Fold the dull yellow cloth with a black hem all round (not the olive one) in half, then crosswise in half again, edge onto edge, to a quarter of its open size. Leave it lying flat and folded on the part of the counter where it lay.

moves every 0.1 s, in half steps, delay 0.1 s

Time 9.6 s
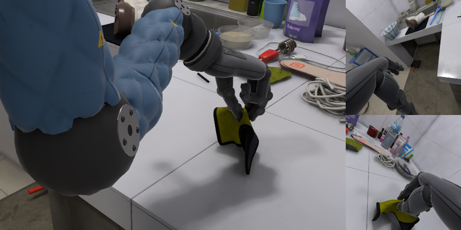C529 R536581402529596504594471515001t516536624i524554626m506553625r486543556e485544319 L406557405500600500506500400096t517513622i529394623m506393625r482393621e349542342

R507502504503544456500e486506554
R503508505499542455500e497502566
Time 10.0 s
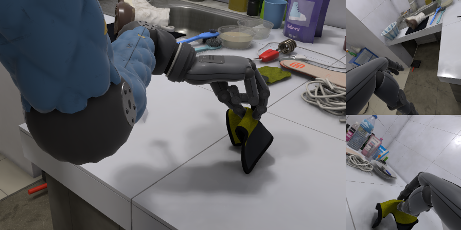C529 R538582402559580490579441487001t515536624i524554626m506553625r486543556e482544333 L406557405500600500506500400096t517513622i529394623m506393625r482393621e349542342

R477546509494514466500
R467550509495504481500
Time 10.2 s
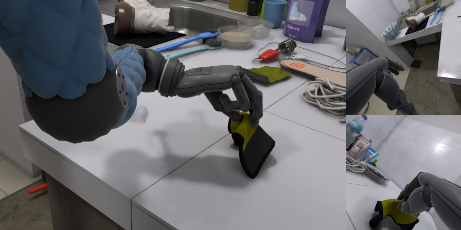C529 R536586403569571485569430484001t515536624i524554626m506553625r486543556e479544341 L406557405500600500506500400096t517513622i529394623m506393625r482393621e349542342

R464546509498500490500
R464540509498500496500
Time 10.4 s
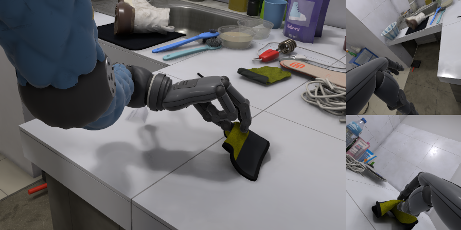C529 R532591403572568484566426485001t515536624i524554626m506553626r486543556e475544345 L406557405500600500506500400096t517513622i529394623m506393625r482393621e349542342

R465534510498500499500
R471530510
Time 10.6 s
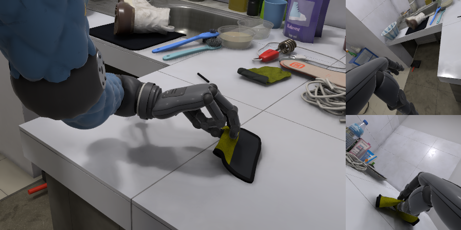C529 R528594404573567484565426485001t515536624i524554626m506553626r486543556e473543348 L406557405500600500507500400096t517513622i529394623m506393625r482393621e349542342

R484520507
hold
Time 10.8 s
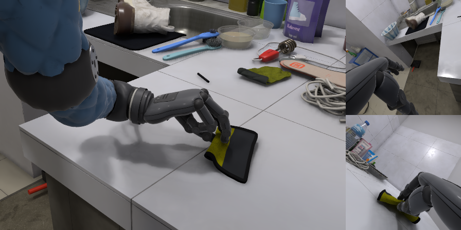C529 R525596405572567484565426485001t515536624i524554626m506553626r486543556e471543350 L406557405500600500506500400096t517513622i529394623m506393625r482393621e349542342

R502504501
hold
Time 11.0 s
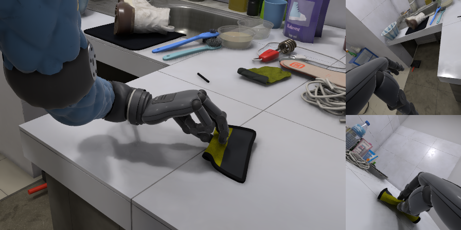C529 R525596405572567484566426485001t515536624i524554626m506553626r486543556e471543350 L406557405500600500506500400096t517513622i529394623m506393625r482393621e349542342

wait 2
Rt502512496i499493497m500495497r500500501
R504502501t502498499i501506501m500508500r500499504
Rt501481500i502521501m500518500r500500507
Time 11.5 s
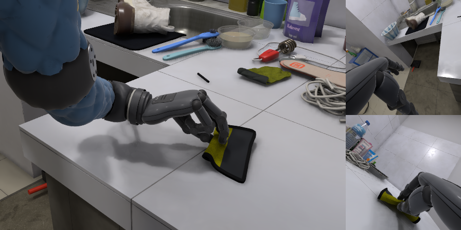C529 R525596405572567484566426485001t515536624i524555626m506554625r486542557e471543350 L406557405500600500506500400096t517513622i529394623m506393625r482393621e349542342

R502500501t501474500i502524500m500522500r500498508
Ri502518499m500522500r500498507
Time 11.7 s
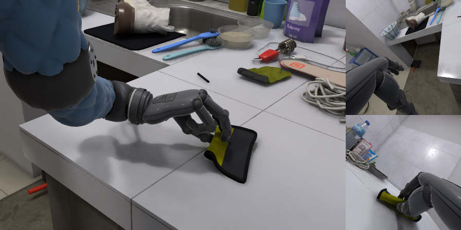C529 R526596405572567484566426485023t517526624i525567627m506566625r487542562e471543350 L406557405500600500506500400096t517513622i529394623m506393625r482393621e349542342

R502502501500500503500t500486499i501512498m500513499
R500504503t500487499
